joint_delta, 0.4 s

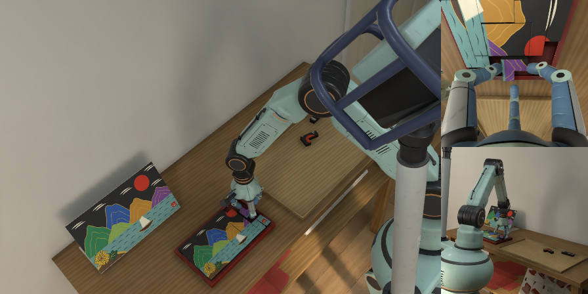R joints -26 34 105 -6 34 61, 420 218 40, -1 0 -100, 86 -50 -1, 46, tips 0 -32 146, 28 16 146, -25 14 145. Torso joints 278. Base. Camera -226 748 1221, 56 -40 -73, -69 -71 -13

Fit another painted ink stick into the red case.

R498508497499494503485t500503499i498497499m500500500 B500500500
